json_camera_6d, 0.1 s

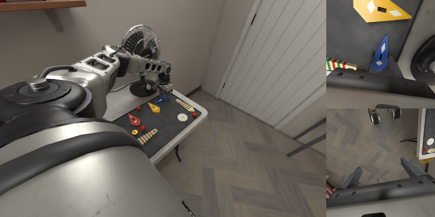R 338 48 130, 0 70 72, -66 -54 52, 110. L 4 -71 771, 0 69 72, -65 -55 52, 43. Base. Head 49 46. Camera 1265, 0 -70 -72
{"right": {"position": [0.338, 0.048, 0.130], "rotation": [-0.751, 0.474, -0.460, -0.660, -0.539, 0.523], "gripper": 0.110}, "left": {"position": [0.004, -0.071, 0.771], "rotation": [-0.757, 0.469, -0.456, -0.654, -0.546, 0.524], "gripper": 0.043}, "base": [0.000, 0.000, 0.000], "head": [0.849, 0.800]}

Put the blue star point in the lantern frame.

{"right": {"position": [0.338, 0.048, 0.130], "rotation": [-0.751, 0.474, -0.460, -0.660, -0.539, 0.523], "gripper": 0.110}, "left": {"position": [0.004, -0.070, 0.770], "rotation": [-0.757, 0.468, -0.455, -0.653, -0.547, 0.524], "gripper": 0.033}, "base": [0.000, 0.000, 0.000], "head": [0.848, 0.800]}
